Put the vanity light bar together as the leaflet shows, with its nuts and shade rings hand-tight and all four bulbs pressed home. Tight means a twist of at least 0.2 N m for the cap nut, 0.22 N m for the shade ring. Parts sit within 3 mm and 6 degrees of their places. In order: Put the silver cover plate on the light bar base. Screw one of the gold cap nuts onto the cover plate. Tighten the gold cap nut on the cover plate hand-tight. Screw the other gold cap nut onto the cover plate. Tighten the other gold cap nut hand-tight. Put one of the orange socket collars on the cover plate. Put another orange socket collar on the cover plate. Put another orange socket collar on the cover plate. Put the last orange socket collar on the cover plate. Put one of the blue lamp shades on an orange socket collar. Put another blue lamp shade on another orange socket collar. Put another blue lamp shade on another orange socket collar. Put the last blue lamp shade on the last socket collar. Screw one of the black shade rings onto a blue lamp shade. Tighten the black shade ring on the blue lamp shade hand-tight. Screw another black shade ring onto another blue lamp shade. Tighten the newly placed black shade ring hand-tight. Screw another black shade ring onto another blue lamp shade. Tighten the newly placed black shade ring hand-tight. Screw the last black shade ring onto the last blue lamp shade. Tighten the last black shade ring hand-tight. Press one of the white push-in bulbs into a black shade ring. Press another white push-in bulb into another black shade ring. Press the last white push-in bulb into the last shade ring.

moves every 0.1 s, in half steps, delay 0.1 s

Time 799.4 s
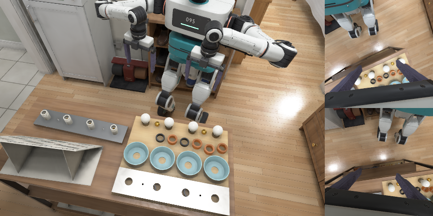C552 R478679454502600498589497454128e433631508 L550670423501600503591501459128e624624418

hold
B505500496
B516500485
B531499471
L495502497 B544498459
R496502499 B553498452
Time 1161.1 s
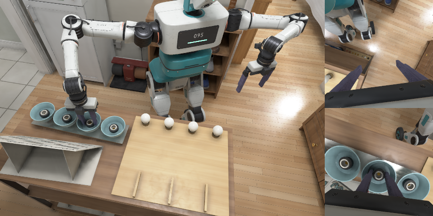C552 R417720393503600499600497498045e406630465 L620695438498600503593501537128e674633493

hold
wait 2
R498500499500544500500
R499500498500588500500e500502500
R499500498500604500500
R498500499500606500500
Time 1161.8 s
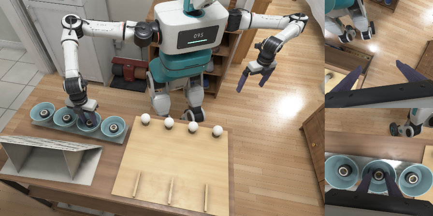C552 R417720393502600498590497458045e406630465 L620695438498600503593501537128e674633493

R496500499500604500500e499500502
R496502499500604500500
R496502499500606500500
R496502501500606500500
R496502501500606500500e499502502
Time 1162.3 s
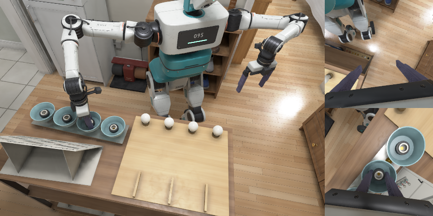C552 R419720395500600497514497401045e406629464 L620695438498600503593501537128e674633493

R496500501500606500500
R495500503500606500500
R495500503502606501500
R495500503502604501500e500502500
R497500503502604501500
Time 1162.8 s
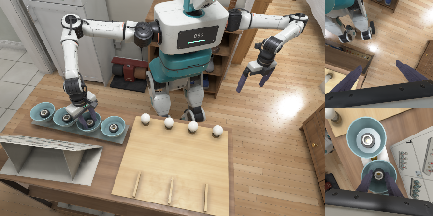C552 R421720394498600498425497434045e406629464 L620695438498600503593501537128e674633493

R497500505502606501500
R497500505502606501500
R498502506502606499500e499502502
R498502506502606499500
R499502504501604498500
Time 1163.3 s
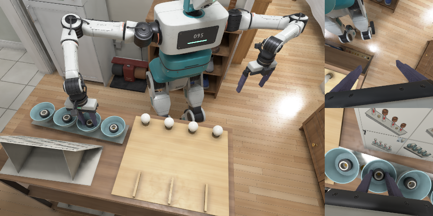C552 R421720392497600501404497527045e407629464 L620695438498600503593501537128e674633493

R499500504501604498500
R501500504501606498500e499502502
R501500504501606498500
R503500505501604498500
R503500503501602498500
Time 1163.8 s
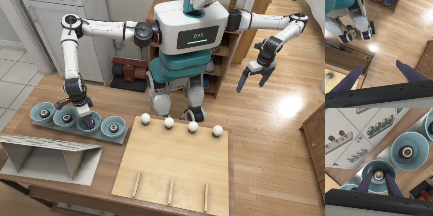C552 R420720391499600503470497595045e407628464 L620695438498600503593501537128e674633493

R503500503501584498500
R501500502501562498500e499502504
R501500502501544498500
R501500502500532500500
R501500502500520500500
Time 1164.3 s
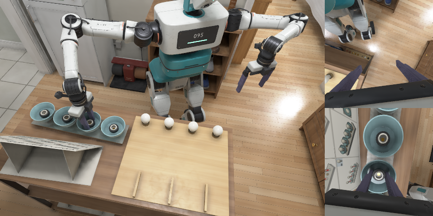C552 R419720391502600502530497595045e407628464 L620695438498600503593501537128e674633493

hold
hold
hold
hold
R499500502500508500514
R499500502500514500509
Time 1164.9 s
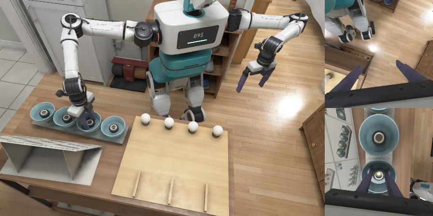C552 R419720391502600502536498593045e407628464 L620695438498600503593501537128e674633493

hold
hold
hold
R500500500500502500500
hold
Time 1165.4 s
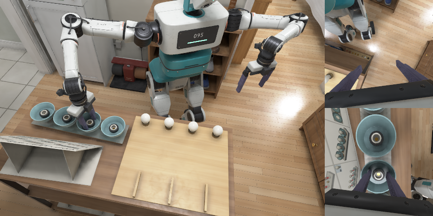C552 R418720391502600502541498591054e407627464 L620695438498600503593501537128e674633493

hold
R502478501
R506456500500498500500
R518452501500494500500
R536462505502488501500
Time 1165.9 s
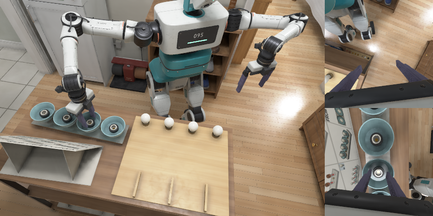C552 R420713391502600502539498592054e407627466 L620695438498600503593501537128e674633493

R558476509502482501500
R578488512500476500505e501508490
R589494515501470498500e500512484
R597496515501468498509e498518477
R600494514500468500500
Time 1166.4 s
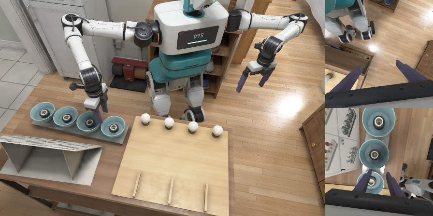C552 R440709394501600503519497598054e407628464 L620694438498600503593501537128e674634493

R600494514500468500511
R599492515501468498500
R597492515502468499500
R598496513502468499500
R596500513501468498500
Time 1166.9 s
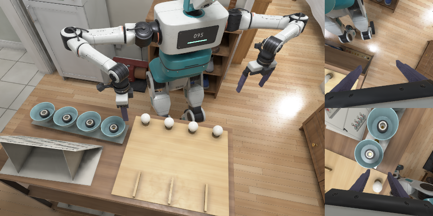C552 R471707398500600503485497599066e409636445 L620695438498600503593501537128e674633493

R587502514501472498500
R575506515500476500500
R551512509500484500500
R528516505501492498500
R510512503501496498500
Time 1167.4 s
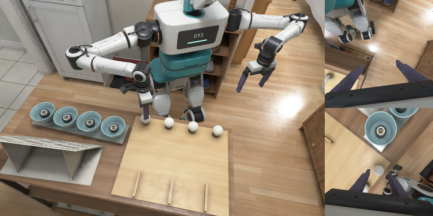C552 R488709402499600503466497594066e417645429 L620695438498600503593501537128e674633493

hold
hold
hold
hold
R501524498
R502548499
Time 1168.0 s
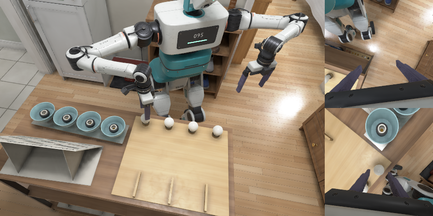C552 R489712401500600503465497594066e417645429 L620695438498600503593501537128e674633493

R500556500
R498552499
R500538500
R502520501500500500460
R502508501500500500460
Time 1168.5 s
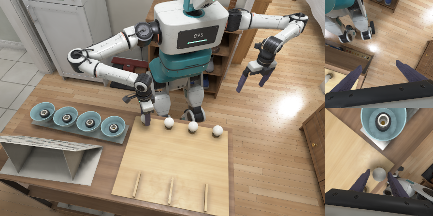C552 R489723401500600503465497594066e417648429 L620695438498600503593501537128e674633493

R500504500500500500460
hold
hold
R500500500500500500460
R500500500500500500490
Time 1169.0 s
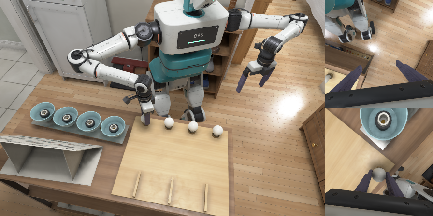C552 R489724401500600503465497594048e417648429 L620695438498600503593501537128e674633493

R500500500500500500490
R500500500500500500490
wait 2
R500478500
R498456501
R489440501500498500500
R475430500500494500500
R448432501500488500500
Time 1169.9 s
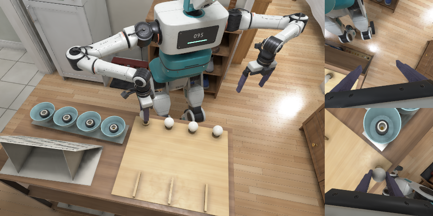C552 R487714401500600503464498593048e416645430 L620695438498600503593501537128e674633493

R422440505500482500500
R406454503500480500500
R399468501502478501500e472460600
R394478501502476501500
R394484503499476502500
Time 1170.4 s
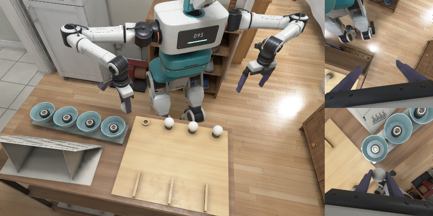C552 R461700402500600503446498584048e407631458 L620695438498600503593501537128e674633493

R391486505499476502500
R390488502499474502500e503482569
R392492501499474502500e504490557
R394494501499476502500e503496542
R392496501499476502500
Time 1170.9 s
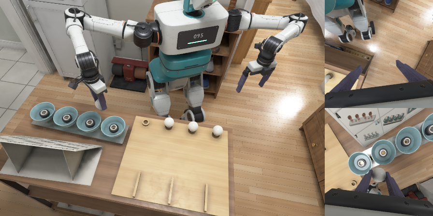C552 R431697404499600502428498569048e407626477 L620694438498600503593501537128e674633493

R390502502499474502500
R390502502499474502500
R392500501499476502500e500504506
R390502500499476502500e498510493
R389502498499474502500e497508487
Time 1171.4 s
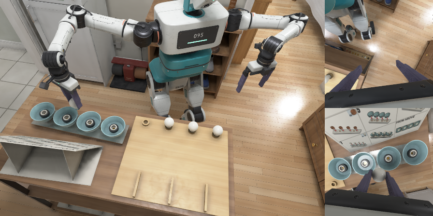C552 R401697405499600502414498550048e407627480 L620695438498600503593501537128e674633493

R390504500499474502500e497506481
R392506503499476504500e495508472
R392506501499476504500e495510464
R395506498501476502500e497514450
R409512499501478502500
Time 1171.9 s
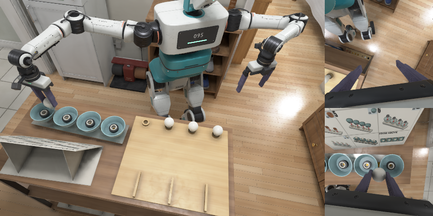C552 R370699406499600501404499529048e406630470 L620694438498600503593501537128e674633493

R432516499499484504500
R461518500499490504500
R486516496
R499510496
hold
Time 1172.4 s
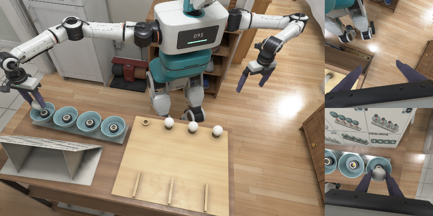C552 R361703406498600501402497521048e406631464 L620695438498600503593501537128e674633493

hold
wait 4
R500502500
R500504500
R502506501
R501508502
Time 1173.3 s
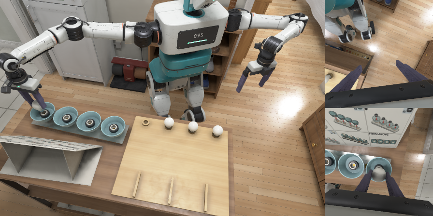C552 R361703406497600501402497521048e406632464 L620695438498600503593501537128e674633493

R499510502
R500512500
R501512498
R500510500
R500510500
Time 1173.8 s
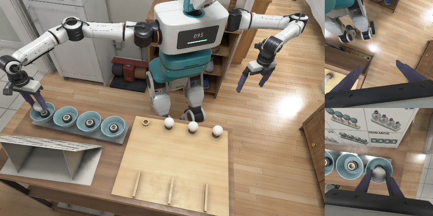C552 R361707406498600501402497521048e406632464 L620695438498600503593501537128e674633493

R500510500
R500510500
R502510501
R502512499
R501510498
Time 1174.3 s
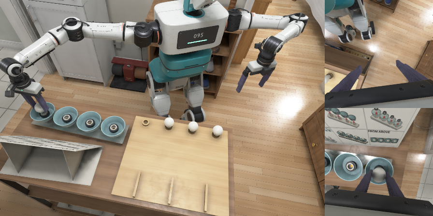C552 R361709406497600501402497521048e406632464 L620695438498600503593501537128e674633493

R501510498
R501508498
R500506500
R501508498
R501508498
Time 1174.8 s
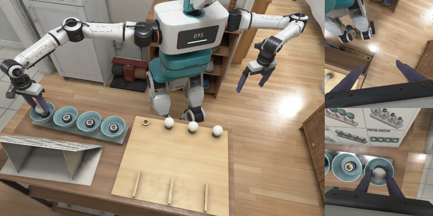C552 R361711406498600501402498521048e406633464 L620695438498600503593501537128e674633493

R500500500
R501500498
hold
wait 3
R502498499
hold
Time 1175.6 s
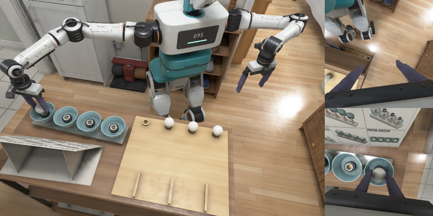C552 R361711406498600501402498521048e406633464 L620694438498600503593501537128e674633493

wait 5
R502498499500500500518
R502500499
hold
hold
hold
hold
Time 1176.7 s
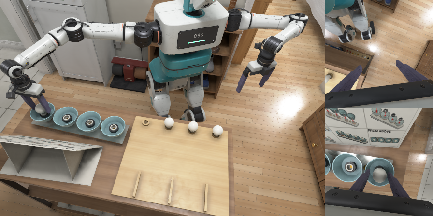C552 R361711406498600501402498521066e406633464 L620695438498600503593501537128e674633493

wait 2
R500474500
R501446498
R504422499
R511406499
R521404499
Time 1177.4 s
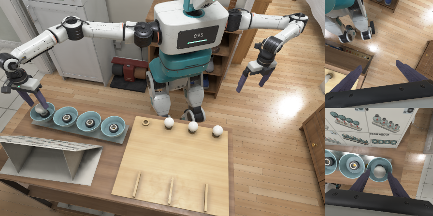C552 R362698406498600501402498521066e406629465 L620695438498600503593501537128e674633493

R529412499502500501500e504486509
R542442498e501492513
R557476494e500496523
R576500495
R594512497
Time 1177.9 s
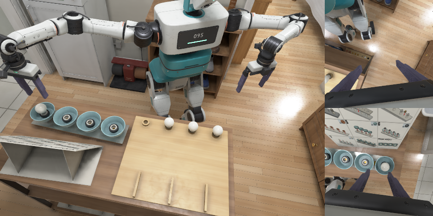C552 R374682405497600501402497521066e407626471 L620695438498600503593501537128e674633493

R602516496501498498500
R603518494
R601518493e501508521
R603518494
R603518494
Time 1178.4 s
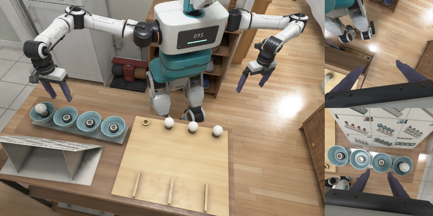C552 R401686403496600501402496520066e407626477 L620695438498600503593501537128e674633493

R603518494
R605518494501498498500
R604518496e495512478
R604518496
R605518494
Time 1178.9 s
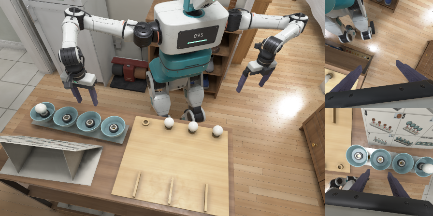C552 R427691402496600502402496519066e407627474 L620695438498600503593501537128e674633493

R604518496
R604516496499498498500
R602516496
R602516496
R600516495
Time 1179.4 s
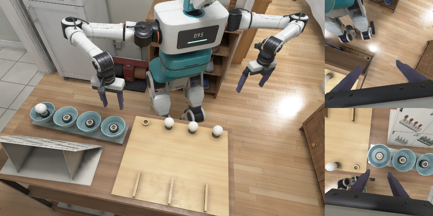C552 R459696401497600501402497519066e407632454 L620695438498600503593501537128e674633493

R600516495
R600516497
R602518498501498498500
R602520496
R602524496e571544403
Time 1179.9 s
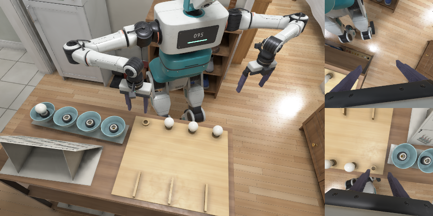C552 R484700400497600501402497518066e415642431 L620695438498600503593501537128e674633493

R602526496
R602524496
R596522498500498500500
R581520498
R552518497
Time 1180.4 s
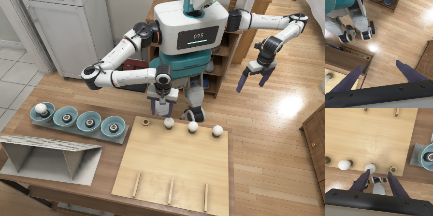C552 R515707399496600502402496517066e442655405 L620694438498600503593501537128e674633493

R528518497
R511512499
hold
hold
hold
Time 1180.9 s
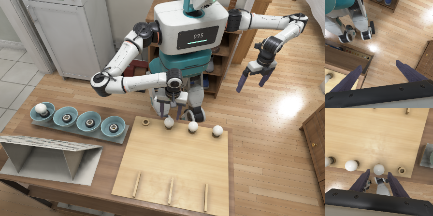C552 R520710399497600502402497517066e445656403 L620695438498600503593501537128e674634493

hold
R501522496
R500544494
R499554496
R499550498
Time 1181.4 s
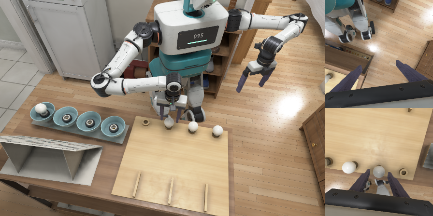C552 R520718398497600502402497517066e444659404 L620695438498600503593501537128e674634493

R498536501
R500520500499500498460
R500510500498500499460
R499504502500500500460
R500502500500500500460
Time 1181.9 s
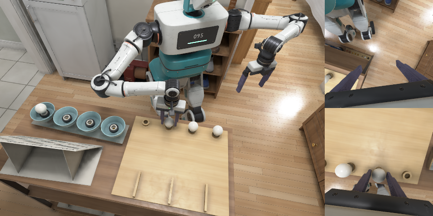C552 R520724398497600501401497517048e444662406 L620695438498600503593501537128e674634493

R500500500500500500490
R500500500500500500490
R500500500500500500490
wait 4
R500480500
R498458499
R489444501
R475440502
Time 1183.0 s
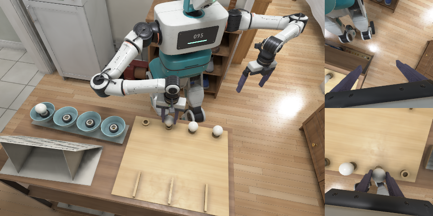C552 R519716398498600501401497517048e443659405 L620695438498600503593501537128e674634493

R442444499
R413452500
R399466499502502501500
R395478498
R395482500
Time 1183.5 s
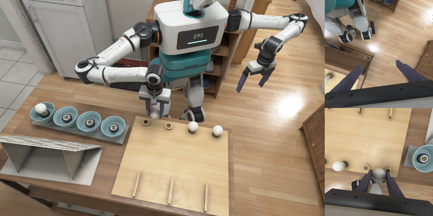C552 R496704397498600501402498518048e423648420 L620695438498600503593501537128e674634493

R394482501
R394486503500502500500
R394490501
R392492501499502502500
R392494503
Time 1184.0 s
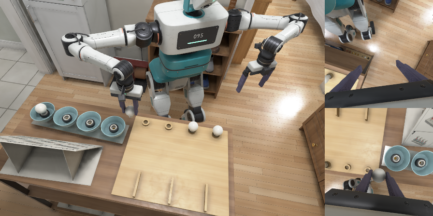C552 R466701398498600501402498519048e408634448 L620695438498600503593501537128e674634493

R391494505e486464587
R392492503
R393494499
R395498500
R397498500499502502500
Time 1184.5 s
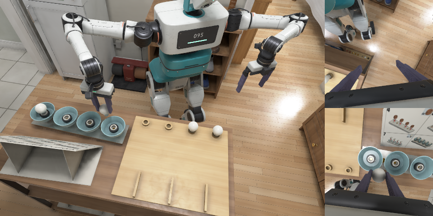C552 R439700398498600501402498519048e407627466 L620695438498600503593501537128e674633493

R397498500e501498527
R395500500
R392504501499502502500
R394504503
R396504504
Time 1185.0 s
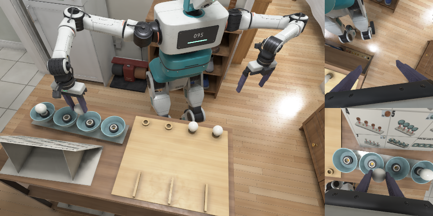C552 R407700399498600501402498521048e407625474 L620695438498600503593501537128e674633493

R410506504
R430510500
R461512498
R488514499e499508498
hold
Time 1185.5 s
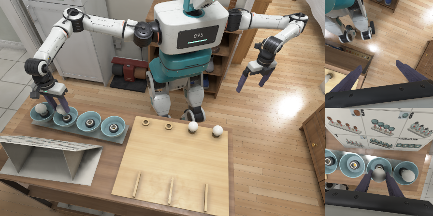C552 R391703399497600501402497521048e407626472 L620695438498600503593501537128e674633493

hold
R500500500
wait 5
R499504498
R497506497
R498508499
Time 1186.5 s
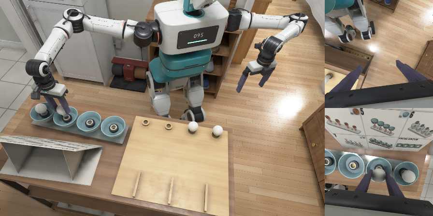C552 R391704399497600501402497521048e407626471 L620695438498600503593501537128e674633493

R500508500
R500510500
R500510500
R500508500
R500508500
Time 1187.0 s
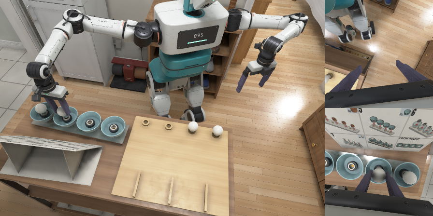C552 R391706399497600501402497521048e407627471 L620695438498600503593501537128e674633493

R500510500
R500510500
R500508500
R500508500
R502510501
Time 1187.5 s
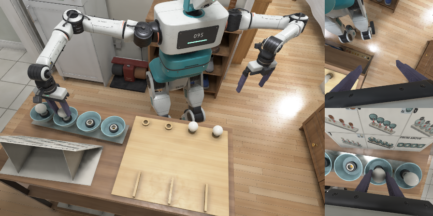C552 R391709399497600501402497521048e407627471 L620695438498600503593501537128e674633493

R502510501
R500508500
R500506500
R500506500
R500508500
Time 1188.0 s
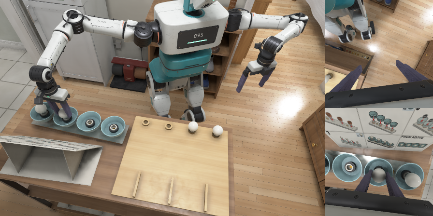C552 R391711399497600501402497521048e407627471 L620695438498600503593501537128e674633493

R499508502
R500500500
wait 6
R500498500
hold
hold
hold
hold
hold
R500498500500500500518
hold
hold
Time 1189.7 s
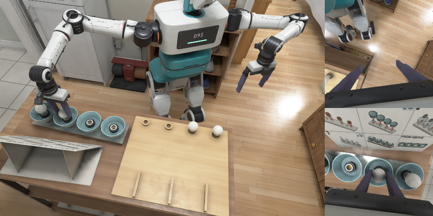C552 R391711399497600501402497521048e407627471 L620695438498600503593501537128e674633493

R498500499
hold
hold
R502500501
hold
hold
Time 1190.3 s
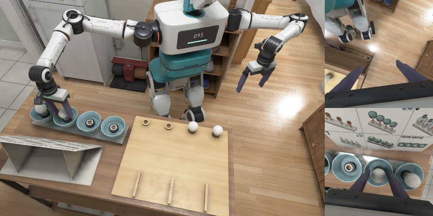C552 R391711399497600501402497521066e407627471 L620695438498600503593501537128e674633493

hold
R500476500
R502448499
R508422500
R514406502
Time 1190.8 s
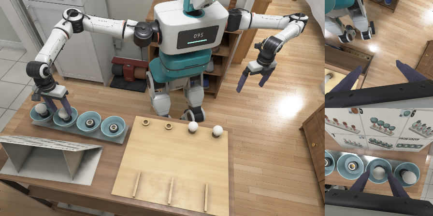C552 R391703399497600501402497521066e407626471 L620695438498600503593501537128e674633493

R523406500e501494502
R534420496e501498498
R549450494e501498498
R563482496e501498498
R583504497
